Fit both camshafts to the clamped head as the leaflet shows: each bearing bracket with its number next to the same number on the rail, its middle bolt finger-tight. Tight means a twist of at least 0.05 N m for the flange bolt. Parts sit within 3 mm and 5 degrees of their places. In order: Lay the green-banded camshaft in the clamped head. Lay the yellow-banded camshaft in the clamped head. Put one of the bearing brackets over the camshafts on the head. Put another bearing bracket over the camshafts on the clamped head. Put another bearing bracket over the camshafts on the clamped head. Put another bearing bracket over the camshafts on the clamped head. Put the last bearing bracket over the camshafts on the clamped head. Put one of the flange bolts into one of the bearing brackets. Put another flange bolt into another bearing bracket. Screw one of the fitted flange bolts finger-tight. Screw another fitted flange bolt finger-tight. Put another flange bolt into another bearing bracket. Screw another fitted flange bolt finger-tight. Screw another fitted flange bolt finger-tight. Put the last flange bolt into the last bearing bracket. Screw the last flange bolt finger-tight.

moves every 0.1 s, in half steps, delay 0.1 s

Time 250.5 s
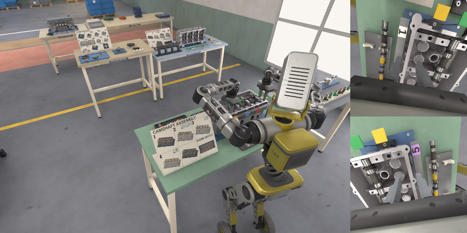C538 R660704563500600501546501411034e715666524 L589705526499600501455499589034e531642484

R552522393 L555524398e504490500
R537558419 L542560425e512510512
R522592449 L524594455e512534523
R510610478 L508610477e509550527
R504608494 L500606489e506552524
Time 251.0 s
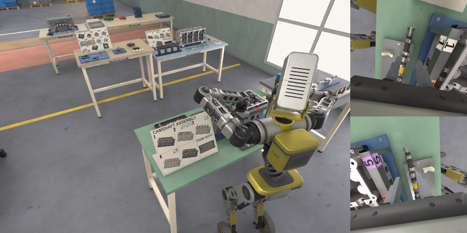C538 R670722542500600500545500411034e734672509 L599723506499600500455500589034e533646487

R501588497 L499584494
R500562496 L502556499
R500532496 L502526499
hold
L500500500
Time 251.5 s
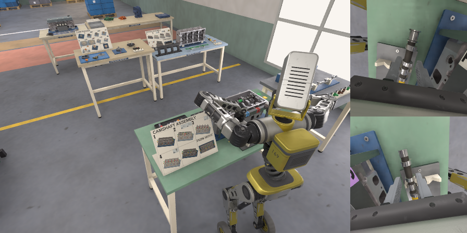C538 R670736541500600499546499411034e734676508 L599737505500600500455500589034e535653490

hold
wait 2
R501518502 L500518500
R500536504 L503536501
R499540503 L501540502
R500536500 L500536500
